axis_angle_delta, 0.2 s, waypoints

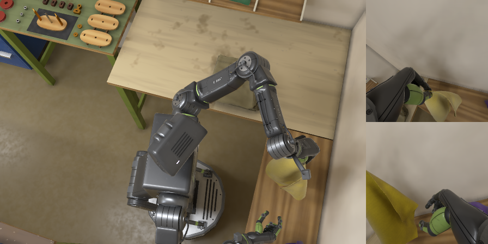R 424 -150 235, 34 90 -26, 94 -31 14, 20, tips 15 22 124, 15 72 125, 6 43 74, -10 40 66, -21 39 60. L 478 16 494, 12 -17 -98, -82 -57 0, 0, tips 15 -42 125, 18 -52 126, 6 -45 63, -10 -43 56, -22 -42 51. Base. Camera 182 -315 1642, -11 35 -93, 99 13 -7

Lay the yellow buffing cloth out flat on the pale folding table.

right position: 0.0 0.6 0.0; rotation: 0.09 0.10 -0.99 5.8; gripper: 2.0; thumb: 0.0 0.1 0.0; index: 0.0 0.0 0.0; middle: -0.1 0.0 0.0; ring: 0.0 0.0 0.0; little: 0.0 0.0 0.0
left position: 0.3 -0.2 0.0; rotation: 0.00 0.00 1.00 6.9; gripper: 0.0; thumb: 0.2 -1.3 -0.5; index: 0.2 1.4 -0.6; middle: 0.0 0.0 0.1; ring: 0.0 0.0 0.0; little: 0.0 0.0 0.0
